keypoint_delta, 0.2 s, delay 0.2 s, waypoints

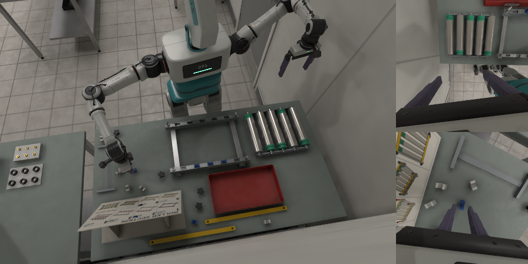R -368 1207 371, 0 100 0, -41 0 91, 36. L 471 931 791, 0 100 0, -95 0 -32, 128. Base. Camera 2127, -1 90 43, 100 1 0

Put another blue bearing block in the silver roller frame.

R501540501497499500501499502 B500500500
